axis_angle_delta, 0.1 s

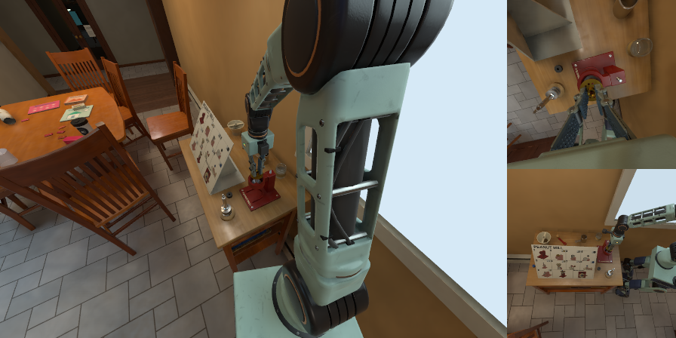R 448 50 186, 0 0 -100, 35 -94 0, 17. Base. Head -8 48. Camera -2 124 699, 67 -9 -74, -13 -99 0

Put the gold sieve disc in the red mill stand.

position: 0.0 0.0 -0.3; gripper: 0.9
